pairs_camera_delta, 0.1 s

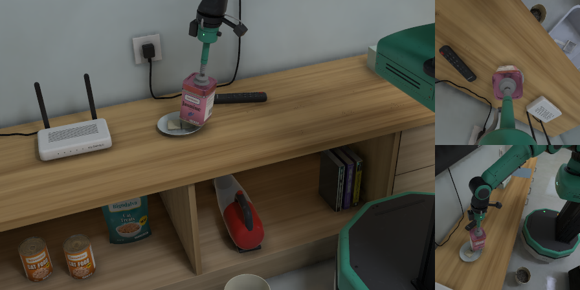R -44 -168 1453, -14 79 60, -43 49 -75, 0. Camera 1237, -5 -85 -53

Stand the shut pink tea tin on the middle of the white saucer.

position x=-12 y=-1 z=+6 rotation rx=+0.6 ry=-1.3 rz=+0.2
